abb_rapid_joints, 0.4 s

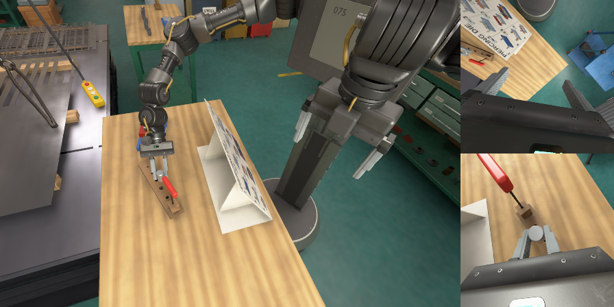R joints 60 46 -91 71 -26 11 -122, 632 -301 951, 40 54 -74, 80 -60 0, 27. L joints 122 17 -102 97 -84 31 168, 510 131 1336, -1 0 -100, 0 100 0, 110. Torso joints 937. Base. Camera 844 169 1635, -52 -40 -76, -67 74 6
T_ROB_R: MoveAbsJ [60.3,45.9,-90.7,70.8,-26.2,10.8,-121.5], vmax, fine, tool0;
T_ROB_R: g_MoveTo 26.9;
T_ROB_L: MoveAbsJ [122.4,17.0,-102.3,96.6,-84.3,30.7,168.0], vmax, fine, tool0;
T_ROB_L: g_MoveTo 110.0;
Set_torso [937.0];
Set_base [0.0,0.0,0.0];

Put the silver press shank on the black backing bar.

T_ROB_R: MoveAbsJ [61.3,53.8,-90.4,76.5,-27.7,13.1,-122.3], vmax, fine, tool0;
T_ROB_R: g_MoveTo 0.0;
T_ROB_L: MoveAbsJ [122.4,17.0,-102.2,96.8,-84.3,30.6,168.1], vmax, fine, tool0;
